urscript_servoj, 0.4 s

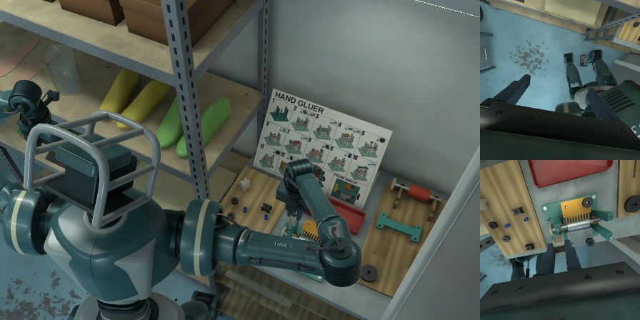R joints 50 107 -58 129 -85 79 -136, 273 -428 189, -1 0 -100, -34 -94 0, 19. L joints 130 60 -75 128 -40 112 -118, 229 221 432, 0 0 -100, -34 -94 0, 110. Torso joints 383. Base. Camera -501 -402 1421, 61 10 -79, 14 -99 -2
servoj([0.8761, 1.8754, -1.0038, 2.2474, -1.4806, 1.3746, -2.3700]) # right
rq_move(210) # right
servoj([2.2709, 1.0497, -1.3081, 2.2410, -0.6936, 1.9611, -2.0624]) # left
rq_move(0) # left
set_torso([0.383])
set_base([0.000, 0.000, 0.0000])

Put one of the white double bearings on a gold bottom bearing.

servoj([0.8615, 1.8677, -1.0238, 2.2447, -1.5045, 1.3484, -2.3657]) # right
rq_move(222) # right
